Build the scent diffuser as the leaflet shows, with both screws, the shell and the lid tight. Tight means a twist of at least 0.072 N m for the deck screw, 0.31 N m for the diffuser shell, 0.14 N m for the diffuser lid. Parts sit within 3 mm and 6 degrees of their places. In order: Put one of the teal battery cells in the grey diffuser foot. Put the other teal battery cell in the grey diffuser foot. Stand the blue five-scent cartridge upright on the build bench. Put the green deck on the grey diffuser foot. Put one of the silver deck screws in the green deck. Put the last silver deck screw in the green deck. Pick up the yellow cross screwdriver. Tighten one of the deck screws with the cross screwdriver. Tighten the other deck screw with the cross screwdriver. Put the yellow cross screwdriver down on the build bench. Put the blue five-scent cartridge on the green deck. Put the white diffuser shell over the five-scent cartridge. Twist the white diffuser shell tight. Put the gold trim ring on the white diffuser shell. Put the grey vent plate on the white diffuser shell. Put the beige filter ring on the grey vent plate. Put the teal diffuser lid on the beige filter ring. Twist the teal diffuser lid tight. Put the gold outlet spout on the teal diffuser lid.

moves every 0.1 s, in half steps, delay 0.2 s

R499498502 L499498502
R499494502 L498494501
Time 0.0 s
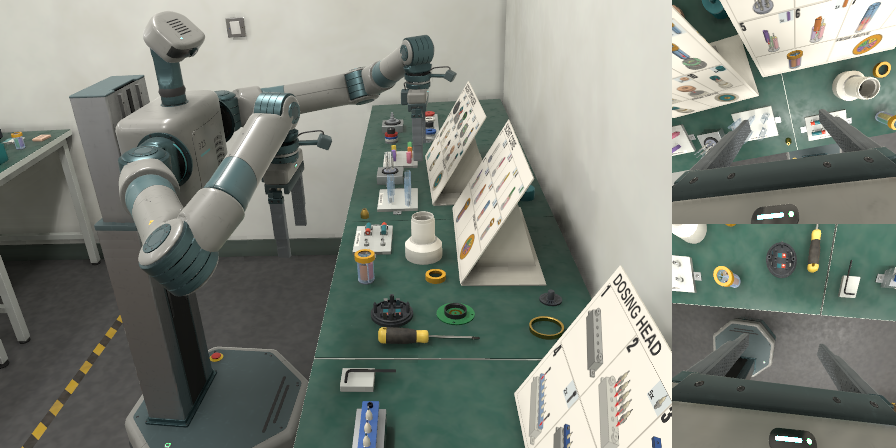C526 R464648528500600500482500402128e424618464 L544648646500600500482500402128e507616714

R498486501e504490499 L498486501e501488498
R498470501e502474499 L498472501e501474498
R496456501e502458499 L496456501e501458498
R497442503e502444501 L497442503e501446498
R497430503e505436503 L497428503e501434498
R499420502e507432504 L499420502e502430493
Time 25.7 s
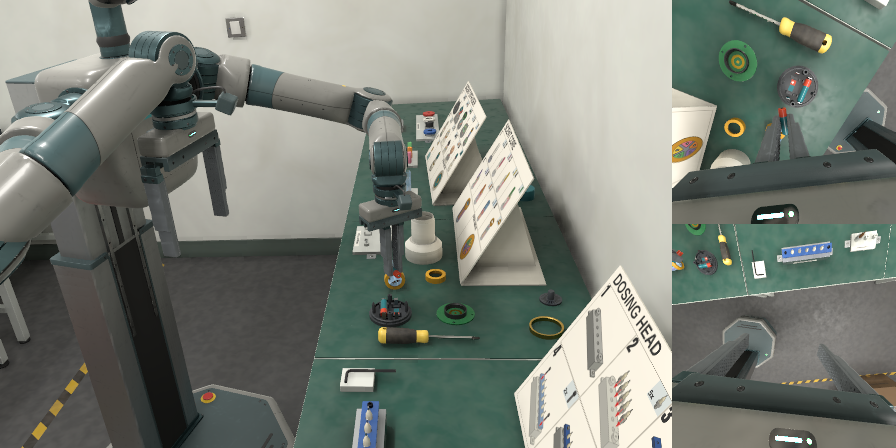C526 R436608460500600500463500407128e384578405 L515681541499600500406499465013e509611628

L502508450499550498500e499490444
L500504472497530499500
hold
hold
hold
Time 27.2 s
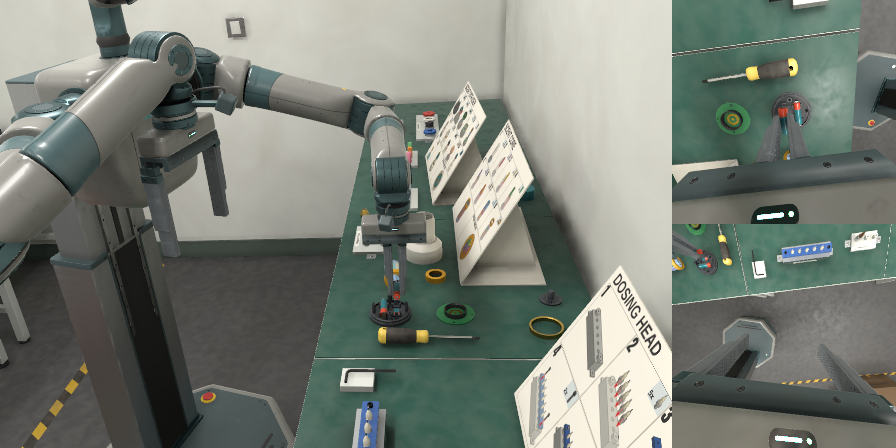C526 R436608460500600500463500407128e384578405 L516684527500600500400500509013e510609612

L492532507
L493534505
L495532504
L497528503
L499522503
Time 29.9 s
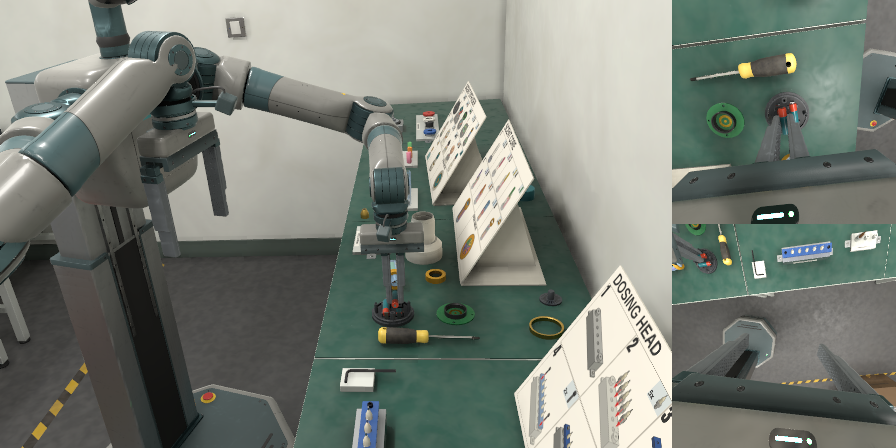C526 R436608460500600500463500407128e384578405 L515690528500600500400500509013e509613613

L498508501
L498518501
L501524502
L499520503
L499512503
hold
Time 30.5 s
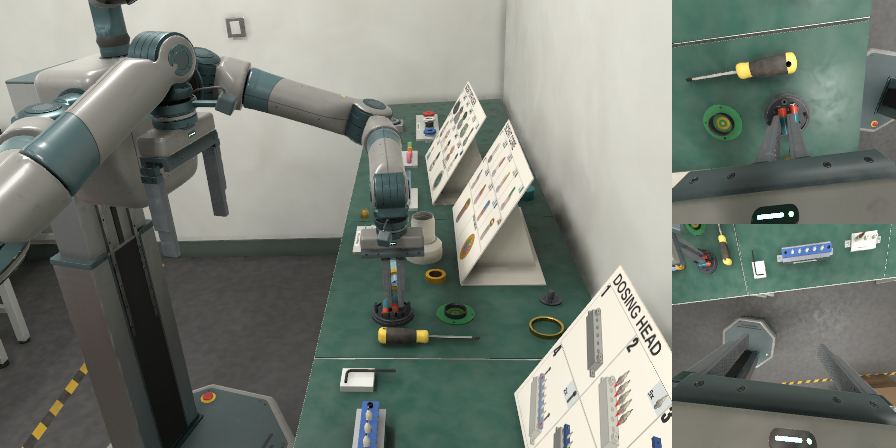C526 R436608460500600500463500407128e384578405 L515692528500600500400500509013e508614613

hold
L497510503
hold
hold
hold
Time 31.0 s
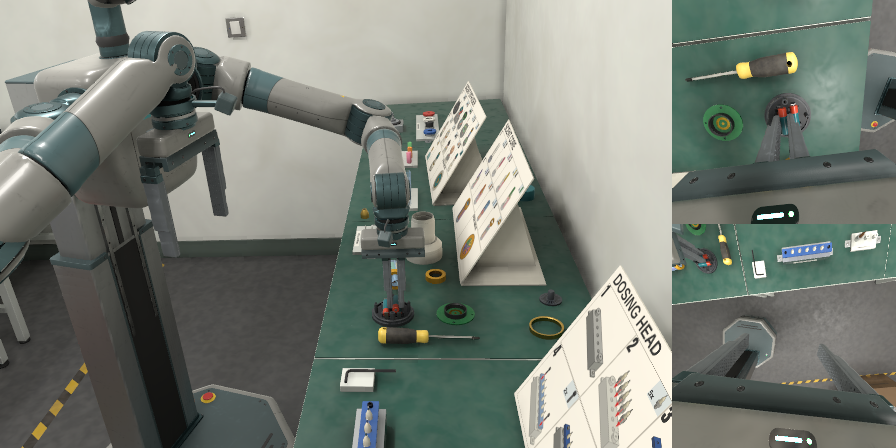C526 R436608460500600500463500407128e384578405 L515692528500600500400500509013e508614613

hold
hold
hold
hold
L497508503
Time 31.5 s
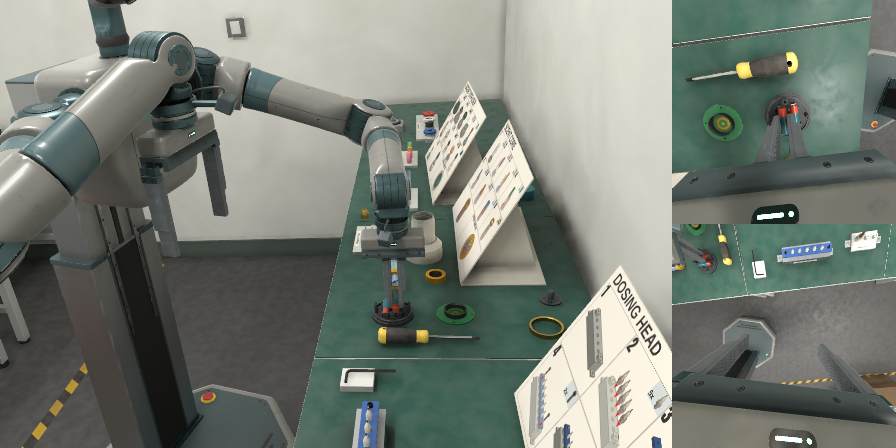C526 R436608460500600500463500407128e384578405 L515692528500600500400500509013e508614613

L496502501
L496496501
L496488501502500499500
L496486501506500500500
L499486503511500500500
L502488506521500498500
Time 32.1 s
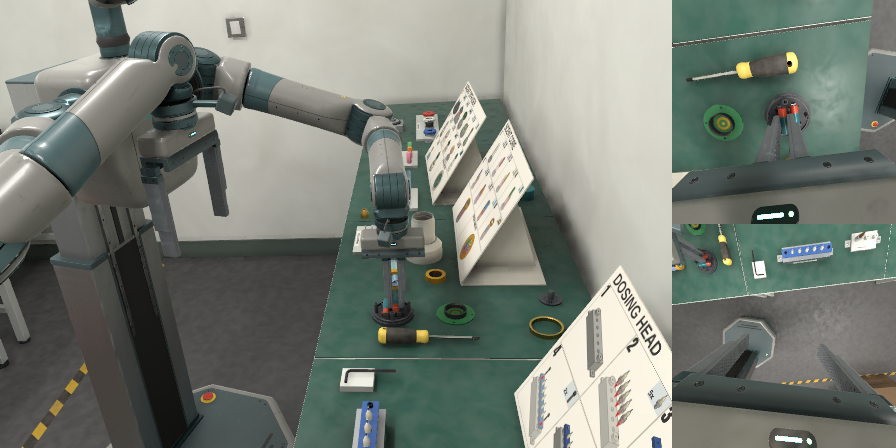C526 R436608460500600500463500407128e384578405 L515692528500600500400500509013e508614612

L506490509529498497500
L507490508535498497500
L507488506535498497500
L504488505529500497500
L501492504519500499500
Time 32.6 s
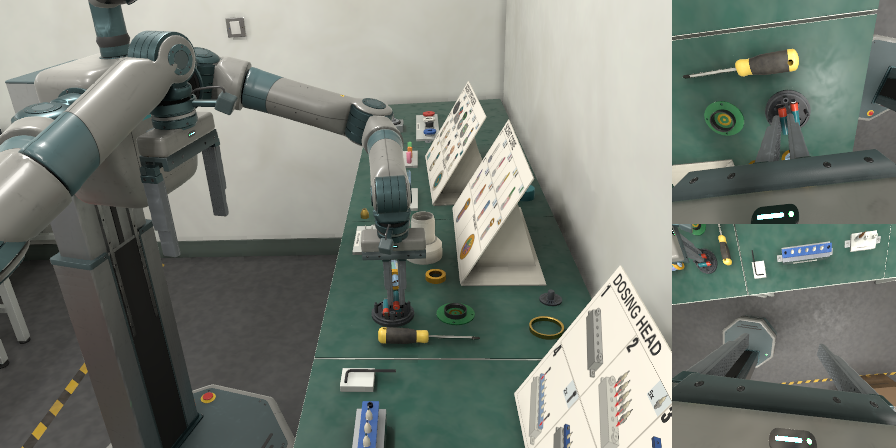C526 R436607460500600500463500407128e384578405 L515690529501599515400500508013e508611603

L500494504510500498500
hold
L499498503
hold
hold
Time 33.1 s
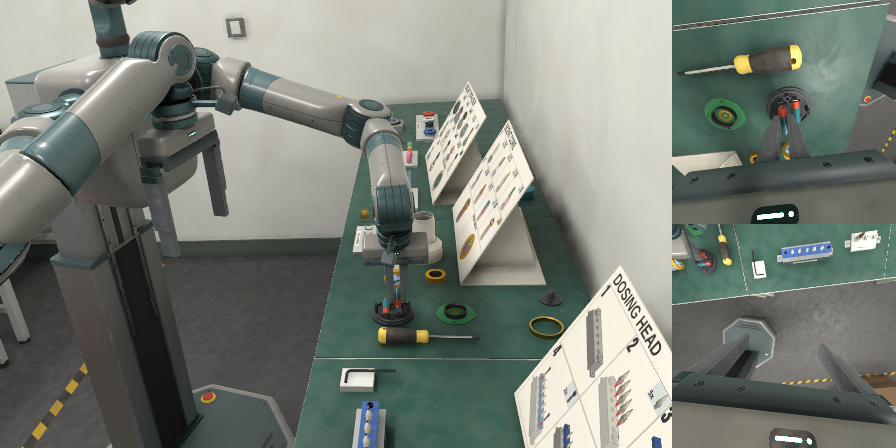C526 R436608460500600500463500407128e384578405 L516689529502596528400500508013e506609594

hold
hold
L500498504
hold
hold
hold
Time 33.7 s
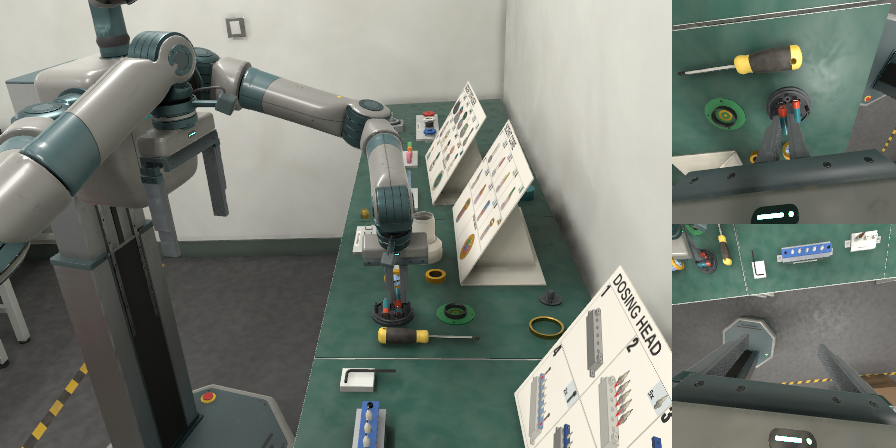C526 R436608460500600500463500407128e384578405 L516689529502596528400500508013e506609594

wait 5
L499498503496500500500
L498500501489500500500e506498519
L497502499479500502500
L497502497469500504500
L497502497463498504500
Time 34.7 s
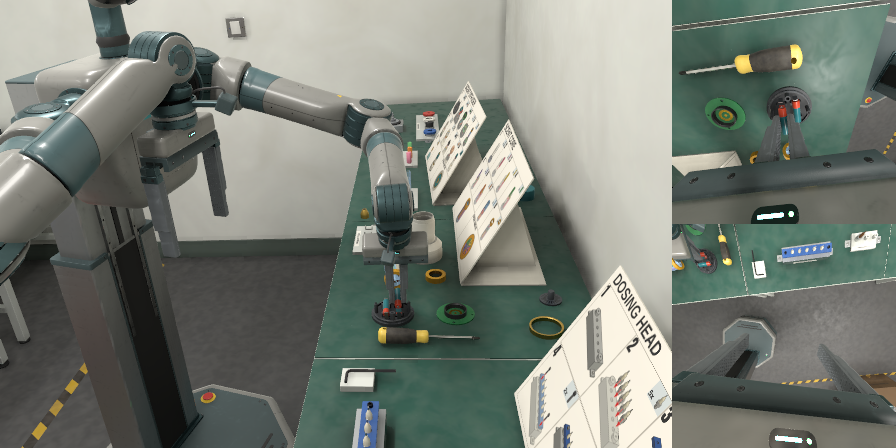C526 R436608460500600500463500407128e384578405 L516689529502597525400500508013e507609595

L497500499462498502500
L496500500470500501500
L496498500481500501500
L497498499490500502500
L498498501
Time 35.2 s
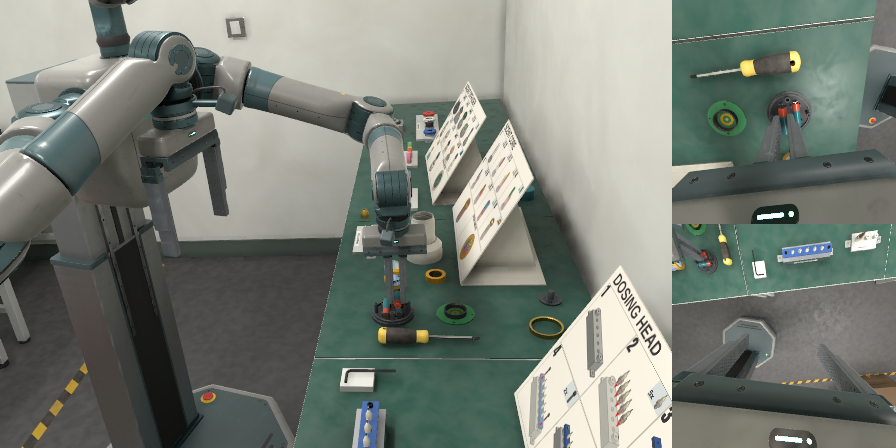C526 R436607460500600500463500407128e384578405 L516690528501600503400500507013e509612610

hold
hold
hold
L499502503
L501506502
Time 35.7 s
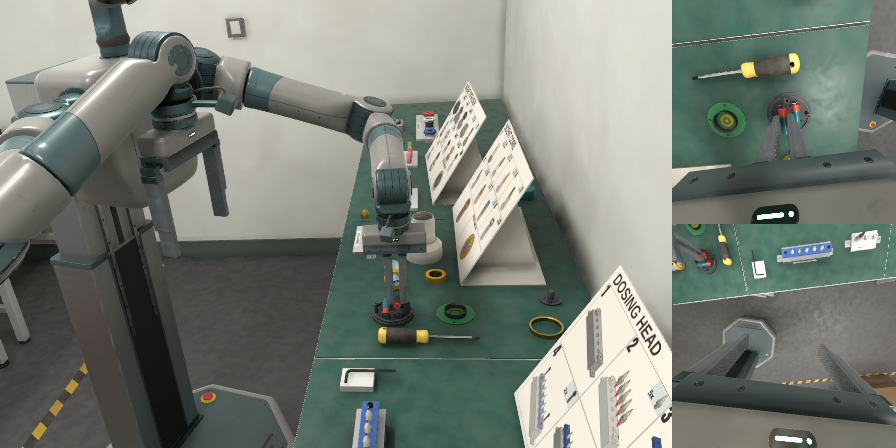C526 R436608460500600500463500407128e384578405 L516690528500600500400500507013e509613612

L501514502
L501518502
L499516503
L501510502
hold
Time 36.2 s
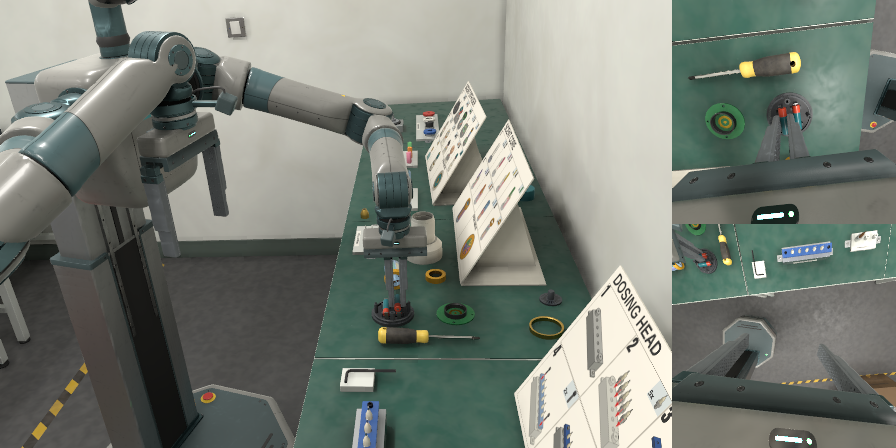C526 R436608460500600500463500407128e384578405 L516692528500600501400500507013e508614612

L499500503499500498514
L499498503500500500503
hold
hold
hold
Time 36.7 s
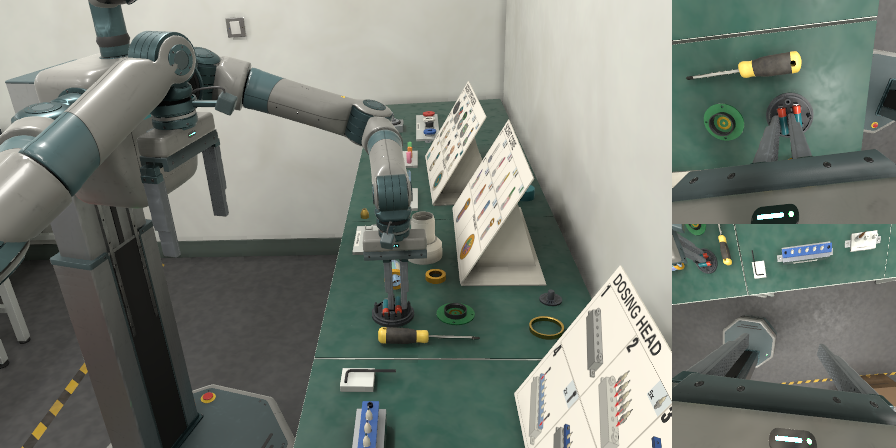C526 R436608460500600500463500407128e384578405 L516693528500600500400500507016e508614612

L498494501
L498490501
L500486500
L501484502
L501484502
L500484504
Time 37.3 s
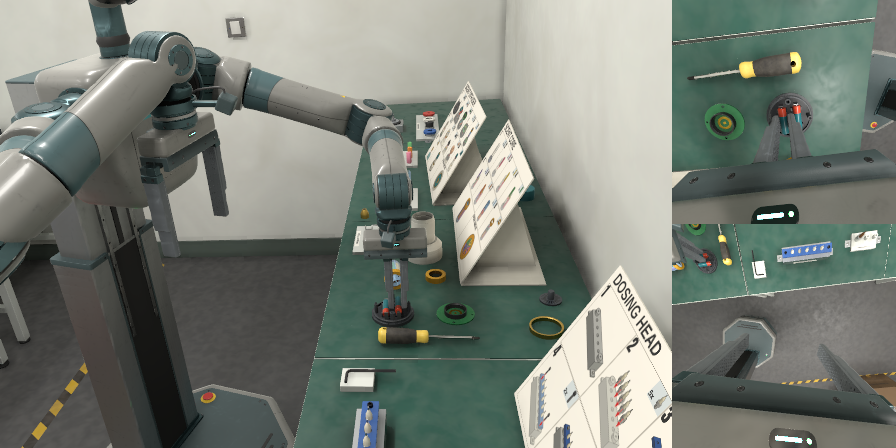C526 R436608460500600500463500407128e384578405 L516692528500600501400500507016e508614612

L500488504
hold
L499496503
hold
hold
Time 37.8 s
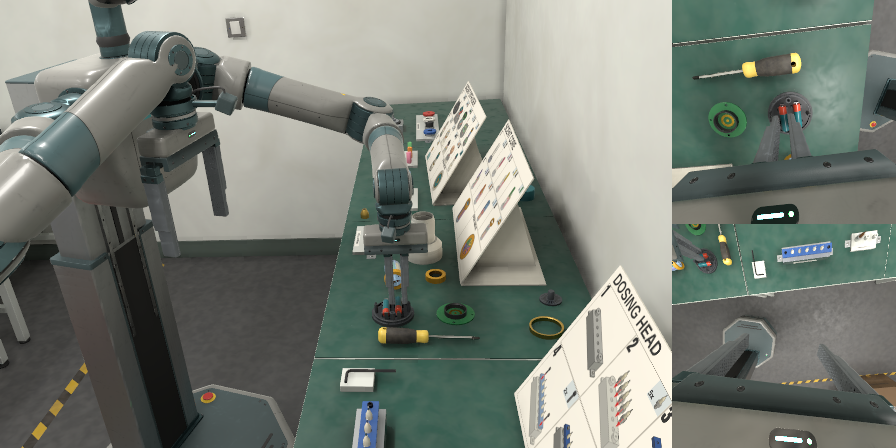C526 R436608460500600500463500407128e384578405 L516690528500600500400500507016e509613612

L498496501
L498494501499500498484
hold
L496496501
hold
hold
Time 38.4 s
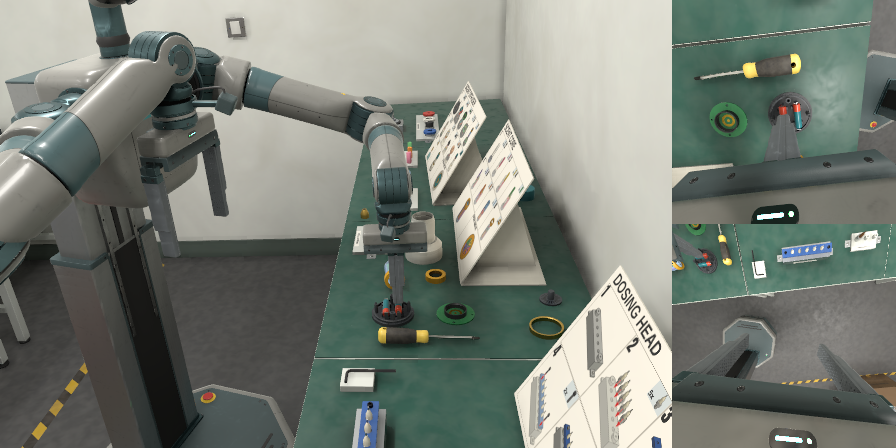C526 R436608460500600500463500407128e384578405 L516689528500600500400500507000e509613612

L499504503
L501510502
L499518503
L499524503
L499522503
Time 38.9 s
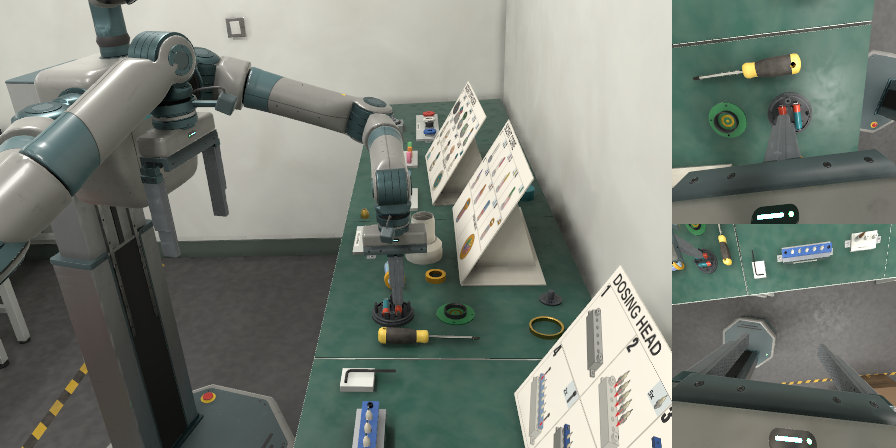C526 R436608460500600500463500407128e384578405 L516690528500600500400500507000e509613612

L497520503
L499514503
hold
hold
hold
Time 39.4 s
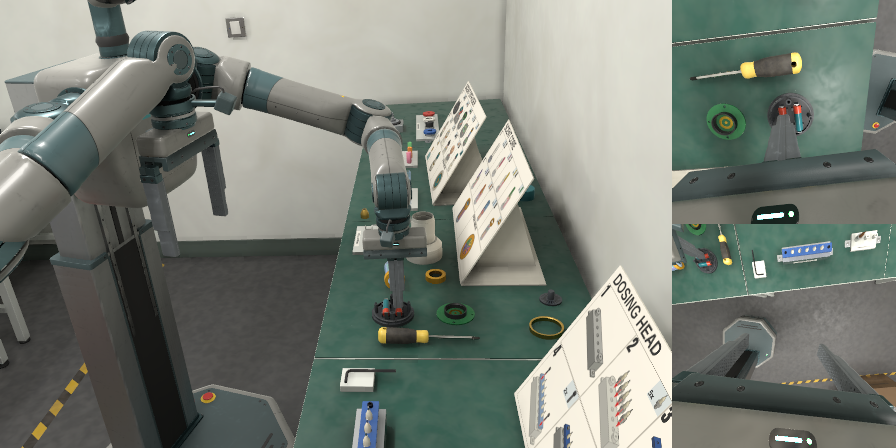C526 R435607460500600500463500407128e384578405 L516692528501600500400501507000e508614612

hold
hold
hold
hold
hold
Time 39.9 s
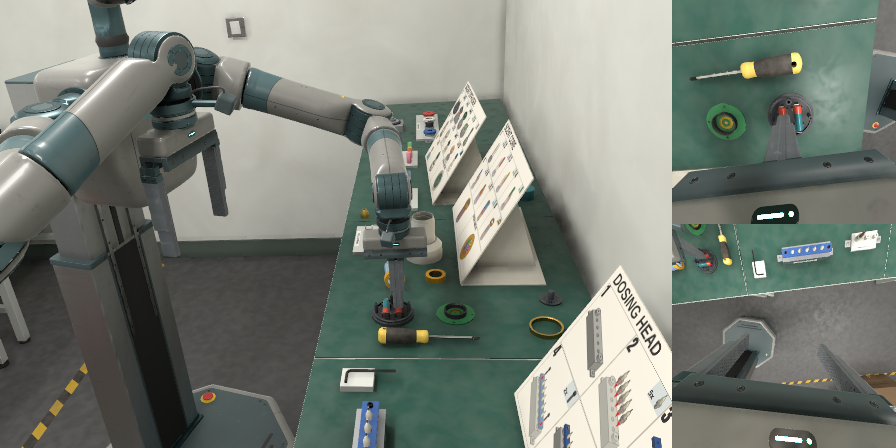C526 R436608460500600500463500407128e384578405 L516692528501600500400501507000e508614612

L496506501499500503500
L496500500
L494494500
L495486504501500502500
L497470519509498501500e507474495
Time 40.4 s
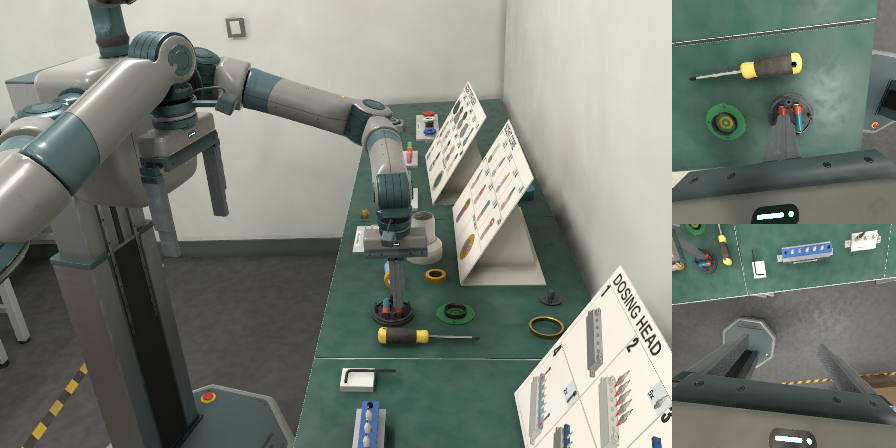C526 R436608460500600500463500407128e384578405 L516692528500600500400500507000e508614612

L500454539519496499500
L501446566533494498500
L500448592546494497540
L501448611555492498540e510448472
L501450618560492500540e513434467
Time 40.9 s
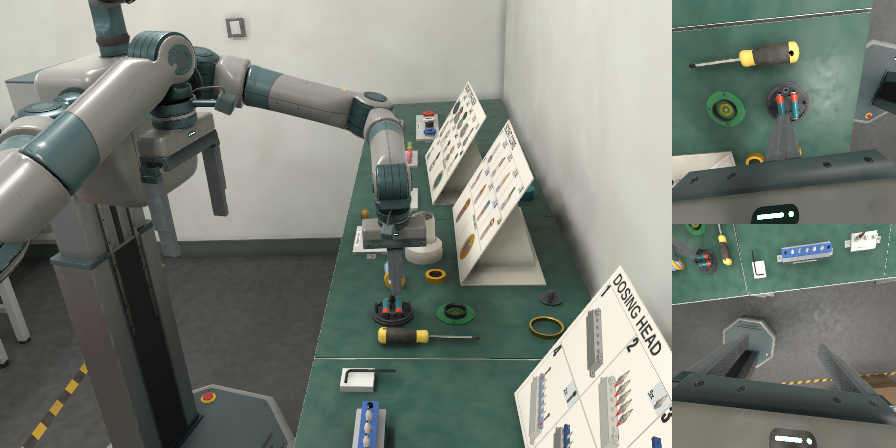C526 R436607460500600500463500407128e384578405 L516686534500599511400500505000e509609611

L503456604556492499529e511430463
L503464583545494499500e509434462
L501474556530494499500e505448470
L500484532517496500500e502464478
L498492518509498501500e500480485
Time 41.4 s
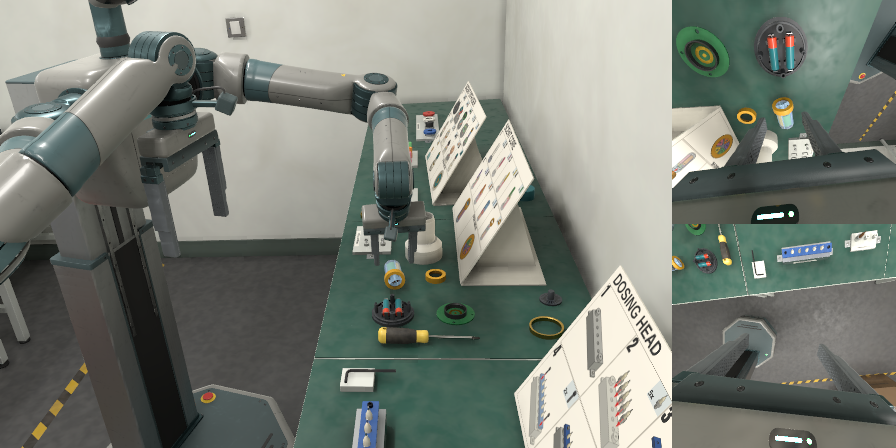C526 R436608460500600500463500407128e384578405 L516678553500589545400500500065e512597606

hold
hold
L499498503
hold
hold
hold
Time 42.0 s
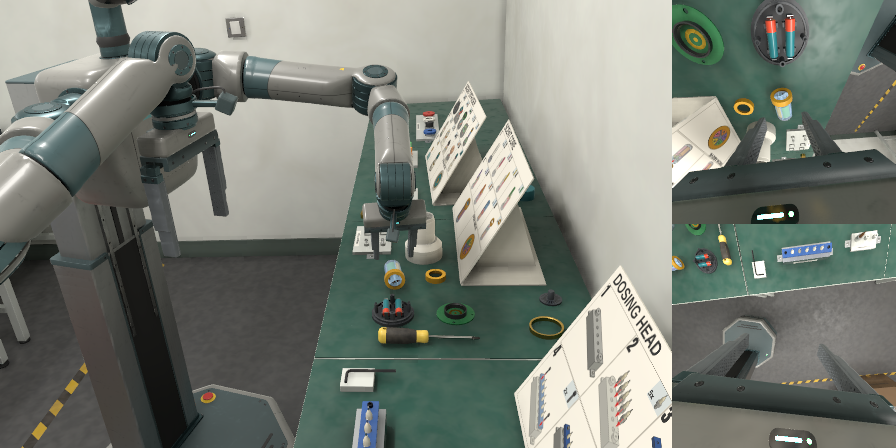C526 R436608460500600500463500407128e384578405 L517676556499587550400499499065e512592604

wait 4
L497506503
L496514506e499496492
L497530508e498494490
L497540510e497502488
L497546510499500498500
L498546507
L498544505
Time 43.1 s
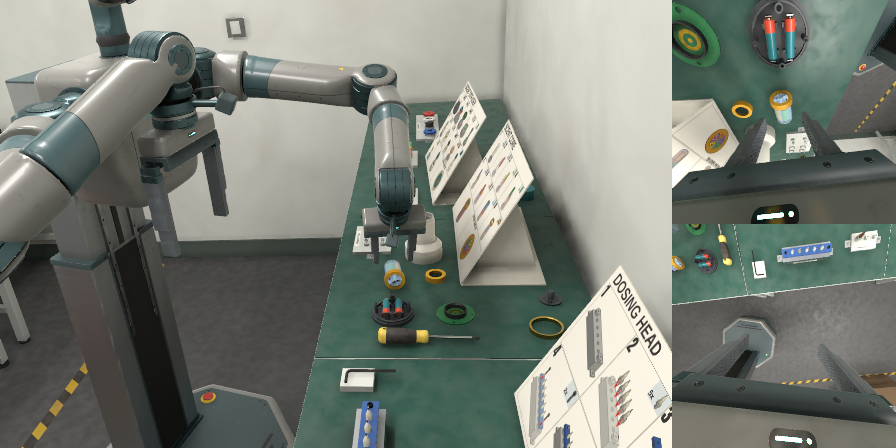C526 R436608460500600500463500407128e384578405 L516680557499587550400499499065e512592603

L498542505
L500542504
L499540503
L498540501
L500536500
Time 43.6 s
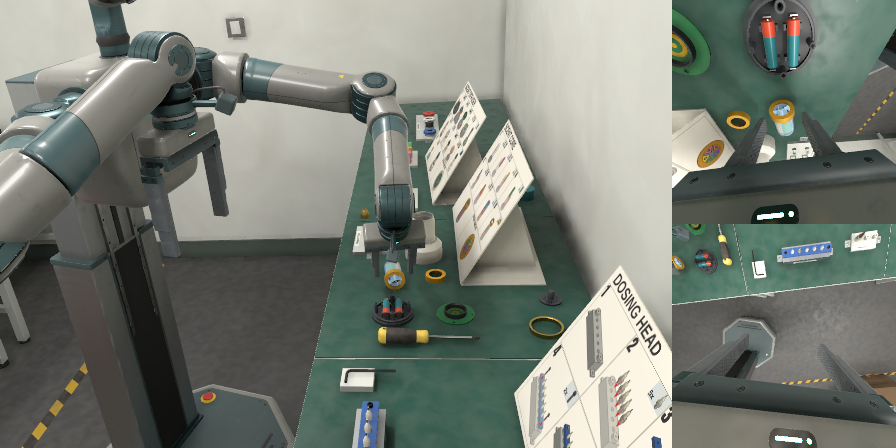C526 R436608460500600500463500407128e384578405 L516689558499587550400500499065e511597602

L500526500
L500518500
hold
hold
hold
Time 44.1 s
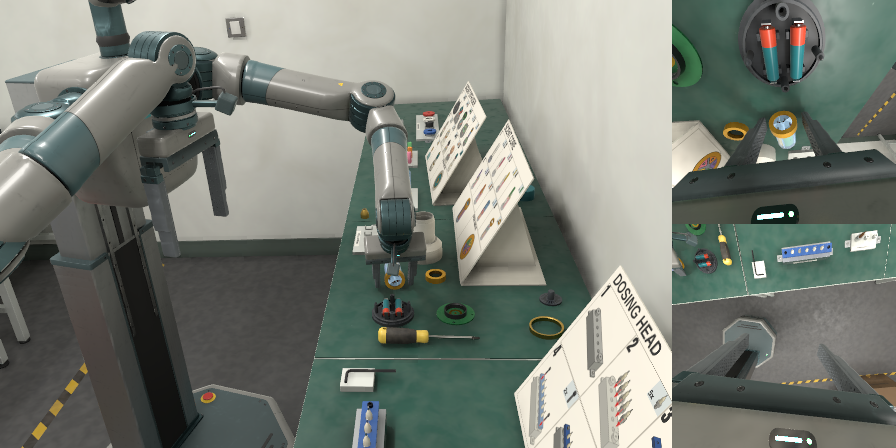C526 R436608460500600500463500407128e384578405 L516696557499587550400500499065e510601601

L499498503500502500460
L499498503500502500460
L499498503500500500460
L499498503500500500490
L499496503500500500490
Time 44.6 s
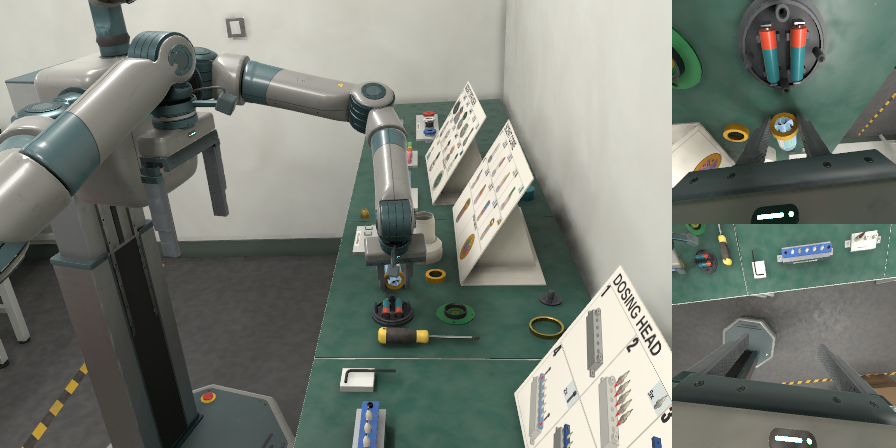C526 R436608460500600500463500407128e384578405 L516697557500587550400500500046e510602601

L499486503500500500490
L499470503
L498446501e507466502
L498432501e510456503
L496436501
L496452501
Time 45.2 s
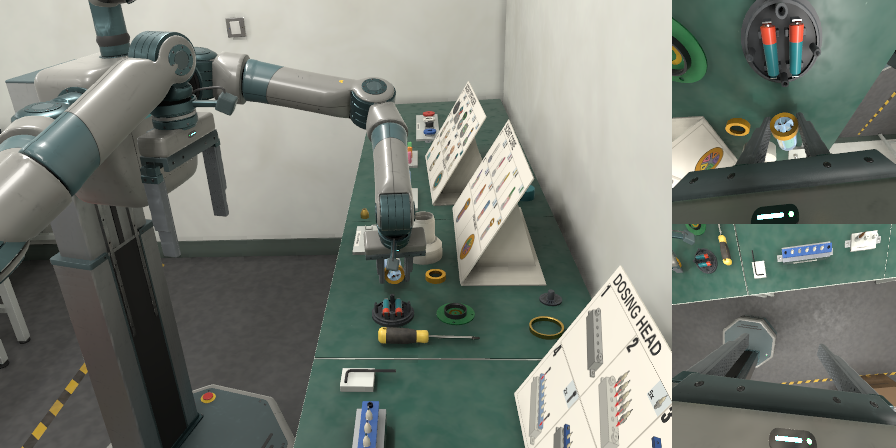C526 R436608460500600500463500407128e384578405 L516692557500587550400500500046e511599601

L497472503
L499486503
hold
hold
hold
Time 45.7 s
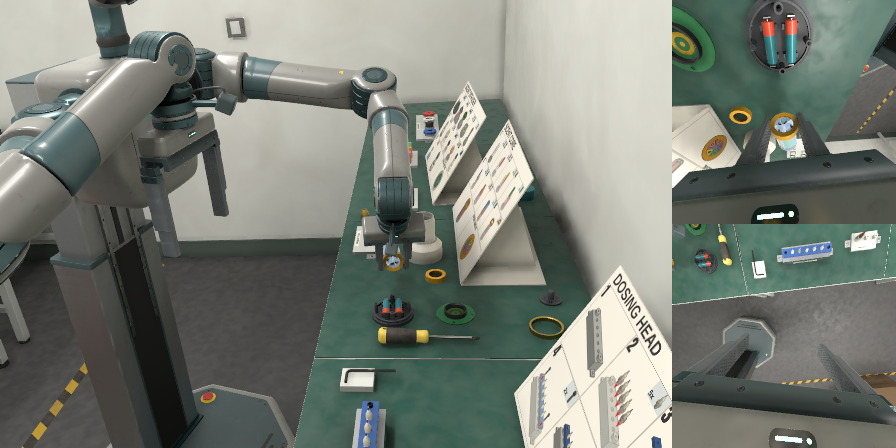C526 R436608460500600500463500407128e384578405 L516684557500587550400500500046e512593602

L497498503496500500500
L493498505489500500500
L488498509476500499500
L484498513461500500500
L478496515449500501500
L472494517438500501500
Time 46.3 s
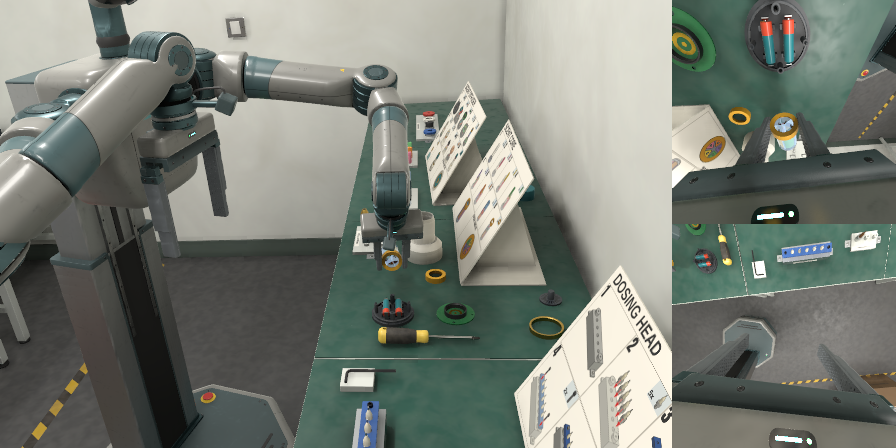C526 R436608460500600500463500407128e384578405 L515684557500590544400500500046e513593606

L470492516432500501500
L466488518427498501500
L465484516427500501500e459518690
L467482515427500501500e445522687
L467482515427500501500e431526680
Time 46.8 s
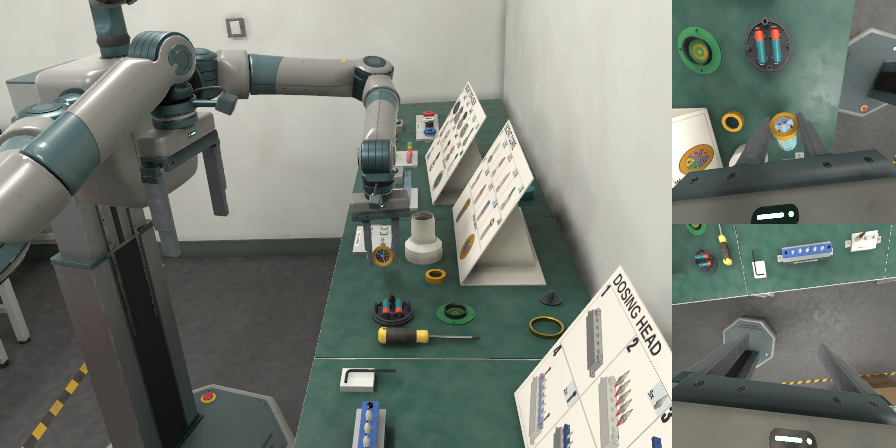C526 R436608460500600500463500407128e384578405 L510683560500600502400500500046e512594638

L469484519427500501500e417530677
L471480518426500499500e407528666
L471478520426500499500e401524653
L469478521426500499500e402518633
L470478523429500500500
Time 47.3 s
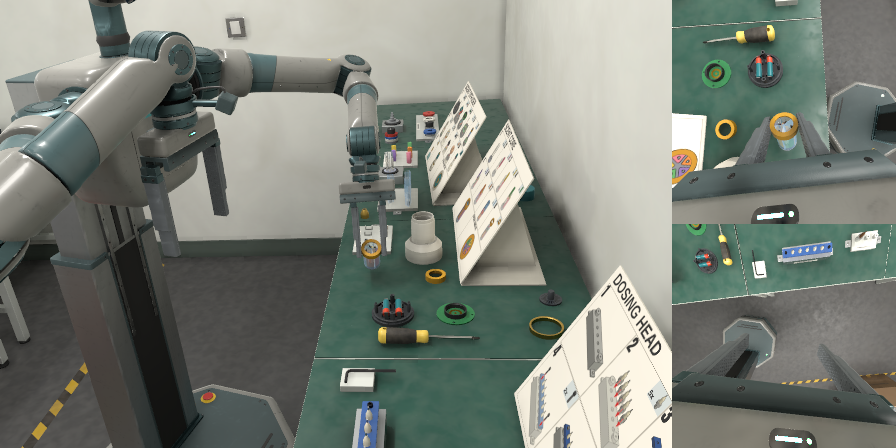C526 R436607460500600500463500407128e384578405 L504680563500589454400500500046e499599674

L478480520440500500500
L485484517452498499500
L492490512470498499500
L496496506482498498500
hold
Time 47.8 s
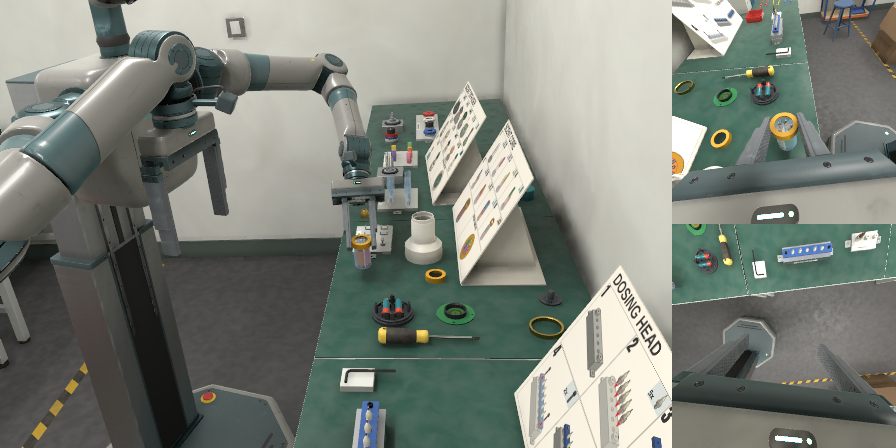C526 R436607461500600500463500407128e384578405 L499677567499562422400499500046e483601695

hold
hold
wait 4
L495498498
hold
hold
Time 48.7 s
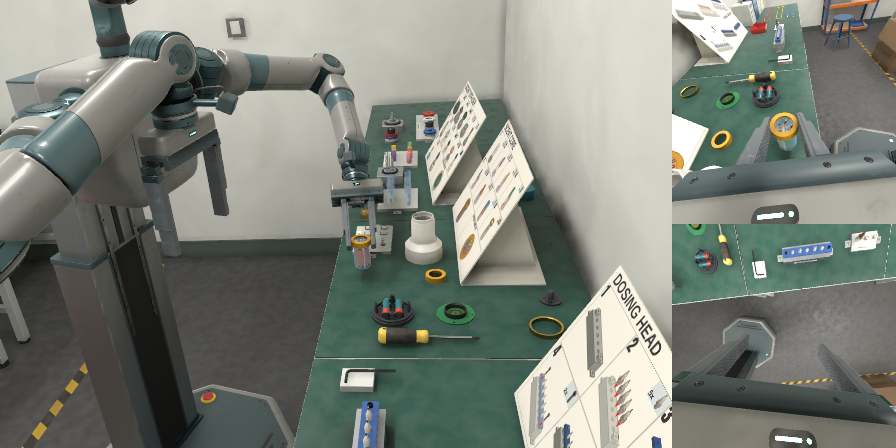C526 R436607461500600500463500407128e384578405 L499677568500558418400500500046e480601697

hold
hold
L497504499
L496512500
L496526501
L496536501
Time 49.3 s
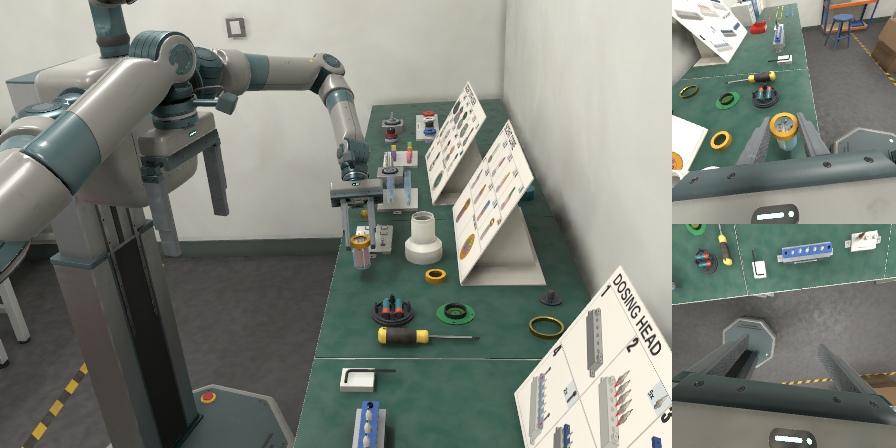C526 R436607461500600500463500407128e384578405 L498677567500558418400500500046e481602697

L496536501
L498530501
L498518501
L496510501
hold
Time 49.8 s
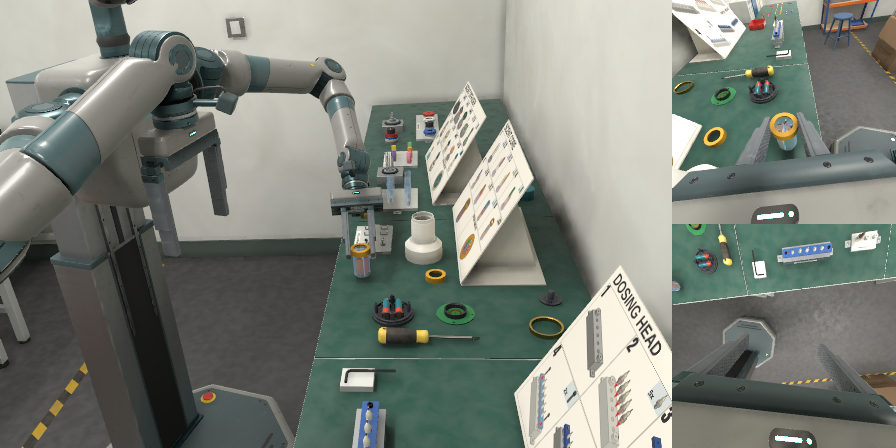C526 R436607461500600500463500407128e384578405 L498683567500558418400500500046e481604696

hold
L497504499
hold
hold
L497504499500500500520
hold
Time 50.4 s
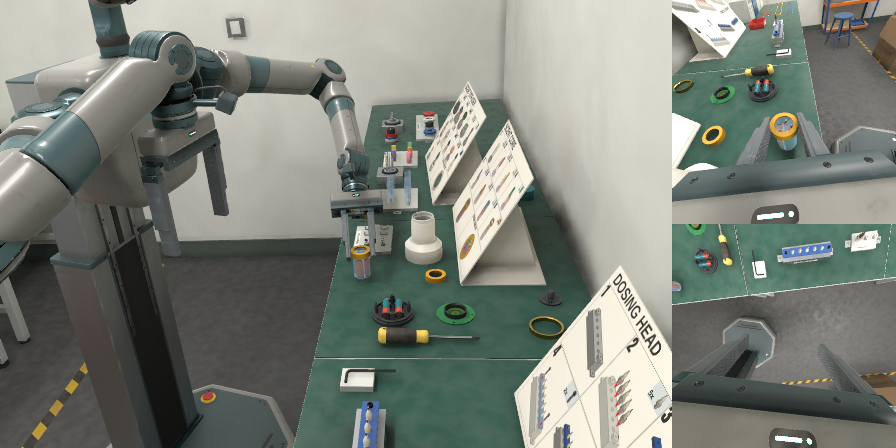C526 R436607461500600500463500407128e384578405 L498684567500558418400500500046e481605695

hold
hold
L496496501
L498490505
L497482508
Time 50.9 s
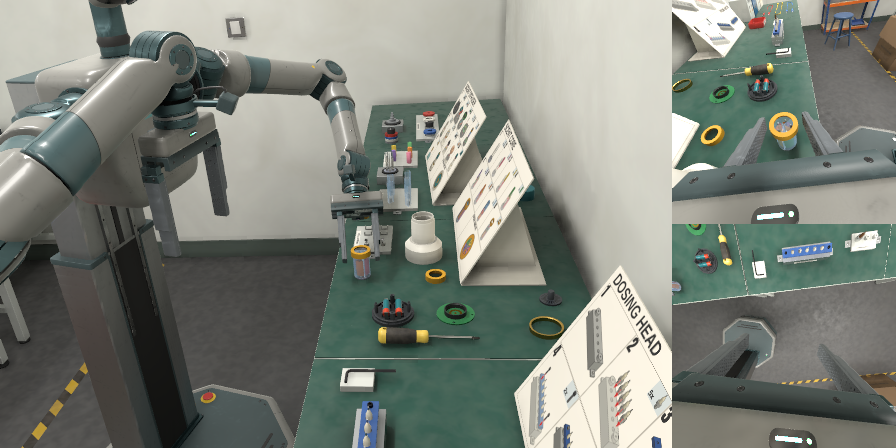C526 R436607460500600500463500407128e384578405 L498685567500558418400500500066e481605695

L498466516
L496454523
L496444527
L495444526
L497454520
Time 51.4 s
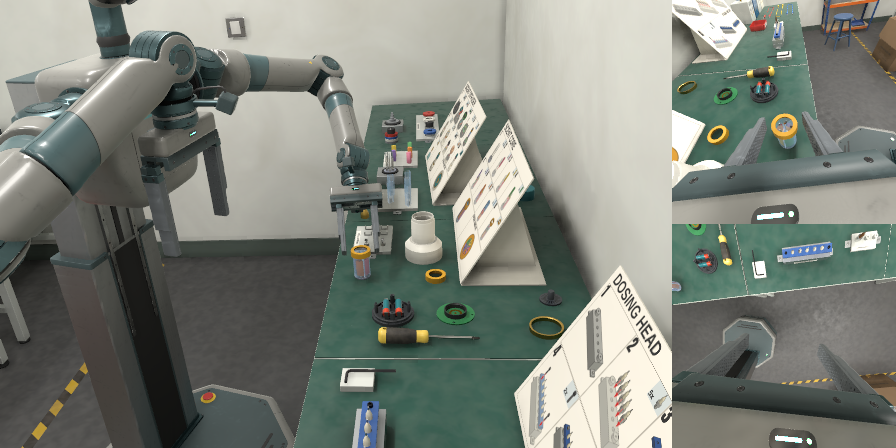C526 R436607461500600500463500407128e384578405 L498680570500558418400500500066e479603698

L501468513500500500503
L504484499504500500500e509486494
L511494485509500501496e528490478
L530502462520502501500e556496450
L553508443532500500500
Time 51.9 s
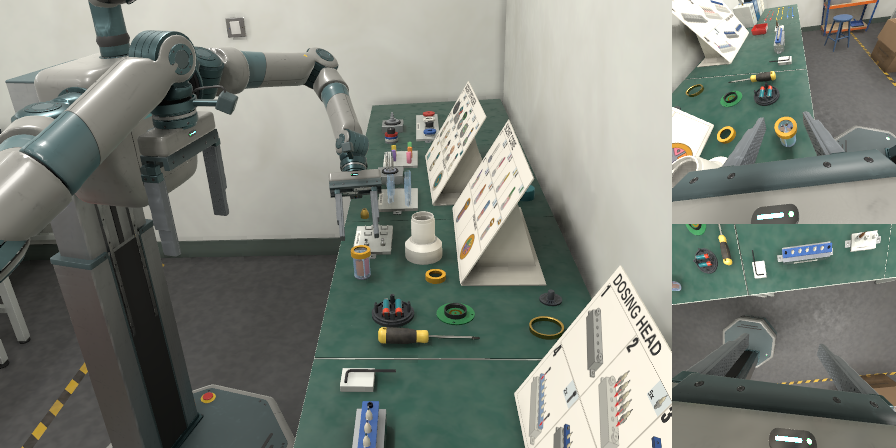C526 R436607461500600500463500407128e384578405 L498673573500559419400500500069e476598702

L575514423542500498500
L589520415549496498500
L584520424543482500500
L569516440536466503500
L555512455529454502500
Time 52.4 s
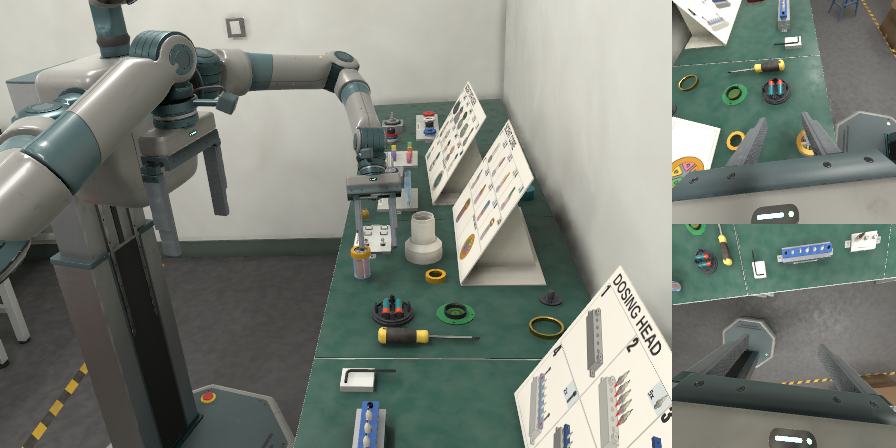C526 R436607461500600500463500407128e384578405 L510676560500576435400499500064e491598686

L549512461527444502500
L556518456528426506500e541542387
L567524448531404513500e546550355
L575526438533388519500
L574528432531380524500
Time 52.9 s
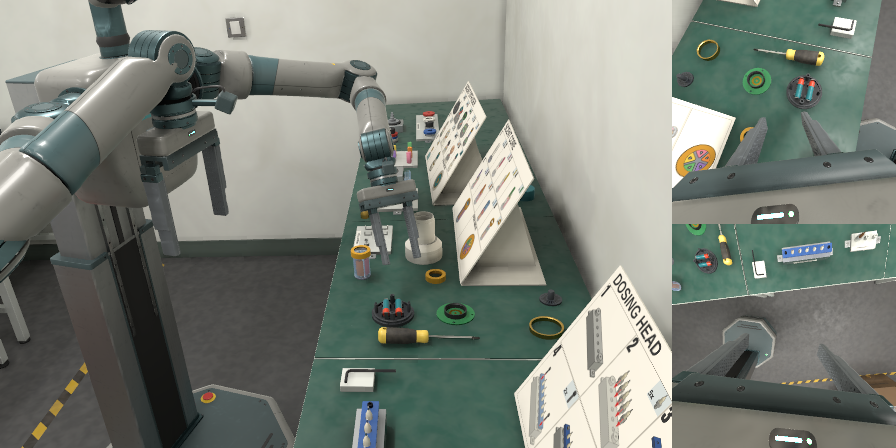C526 R436607461500600500463500407128e384578405 L524680549518589459409499457064e505603660

L570528427528378528500
L565530425523378532500
L559530427517380536500e500520309
L554528431510386537500e488514324
L545524439504400533500
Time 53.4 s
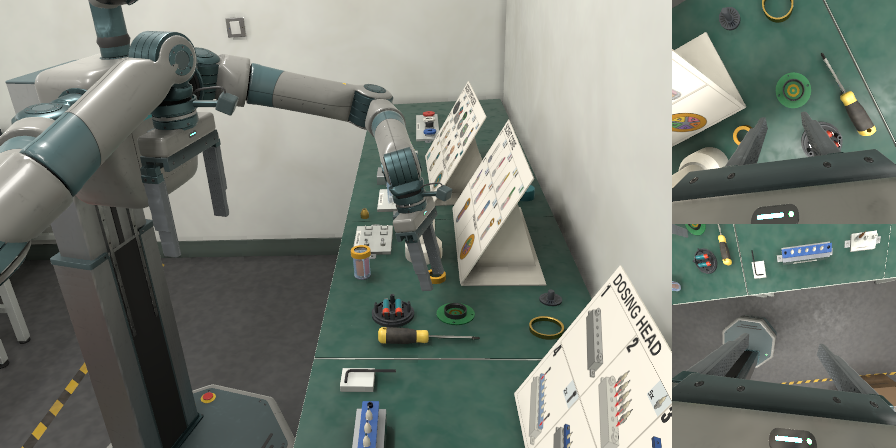C526 R436608460500600500463500407128e384578405 L538686536520598491463499407064e510609629

L534520450500418526500
L521514466498444518500
L512508480497466510500
hold
L501502497
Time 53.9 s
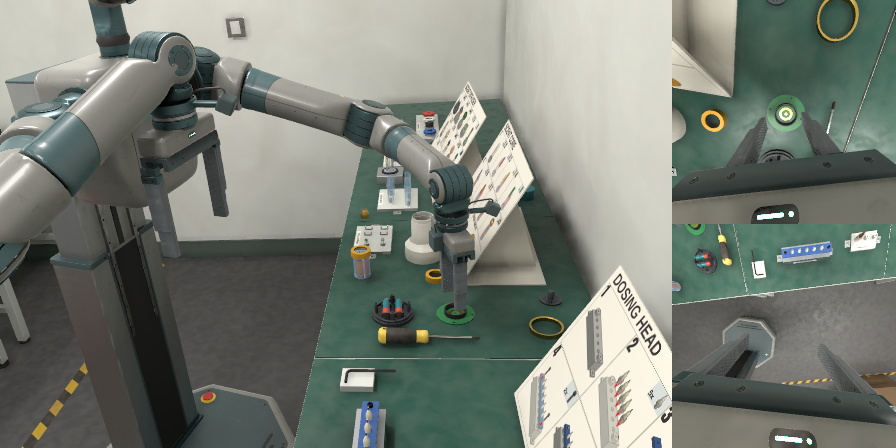C526 R436608460500600500463500407128e384578405 L546690525501600501522501402064e507611601

L500500500498498501500
hold
hold
hold
hold
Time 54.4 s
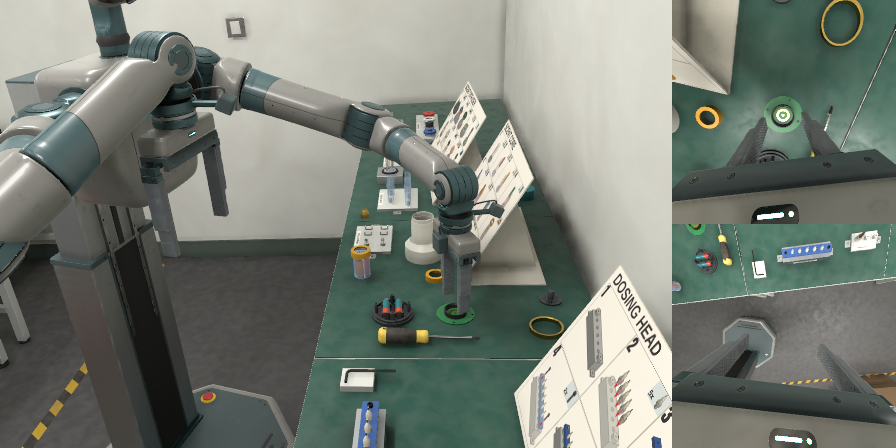C526 R436608460500600500463500407128e384578405 L547691524500600500526500403064e507612599

hold
hold
L500498504
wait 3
L498502505
L498508505
L498522505
L498532505
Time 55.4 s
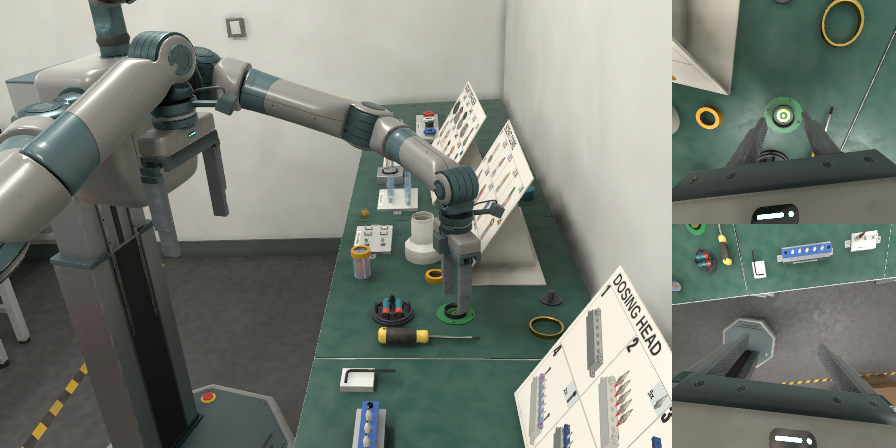C526 R436608460500600500463500407128e384578405 L547691524500600500526500403064e507612599

L495536504
L497530503
L497520503
hold
hold
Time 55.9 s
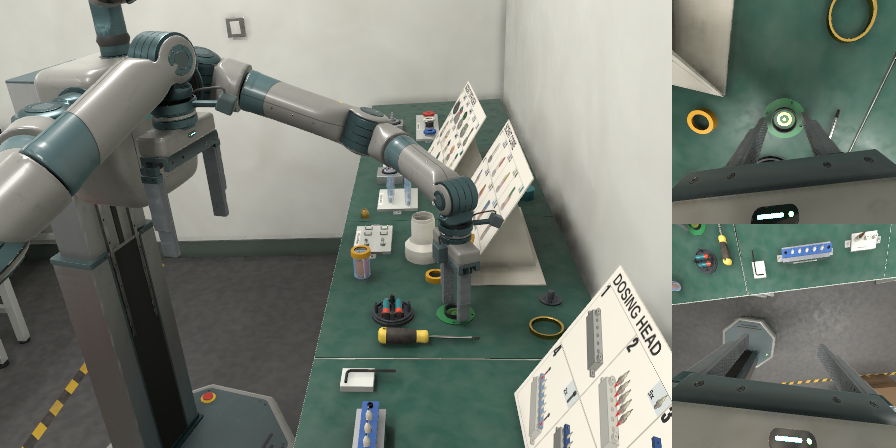C526 R436608460500600500463500407128e384578405 L546697525500600500526500403064e505615598

L499500503
L499500503499500498460
L499500503499500498460
L499498503500500500460
L500500504500500500490
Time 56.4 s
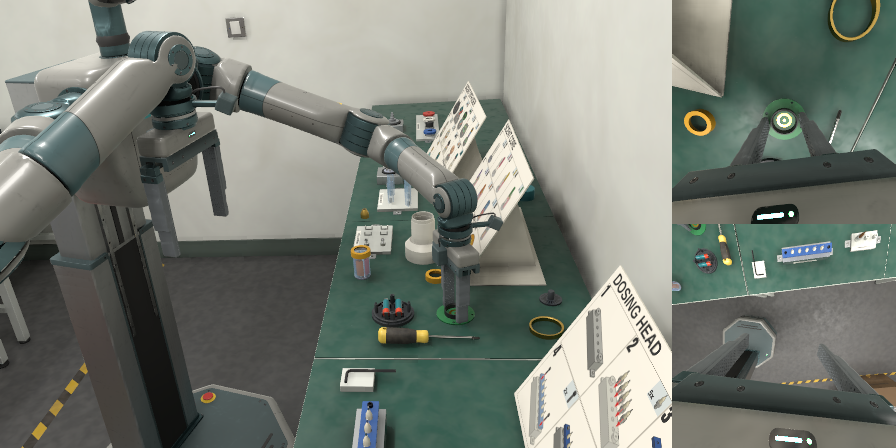C526 R436608460500600500463500407128e384578405 L546698525500600500526500403047e505616598

L499498503500500500490
L499494503500500500490
L499486503
L498472501
L498462501
L498464501
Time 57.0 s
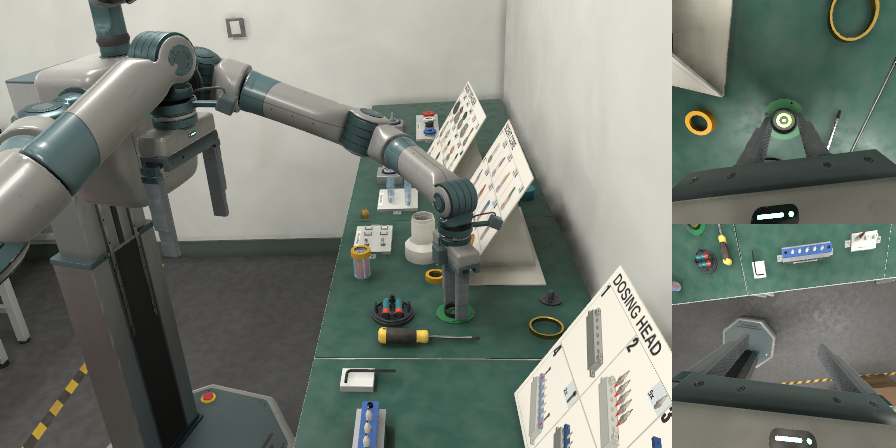C526 R436608460500600500463500407128e384578405 L547697525500600500526500403046e505616598

L499472503
hold
hold
hold
hold
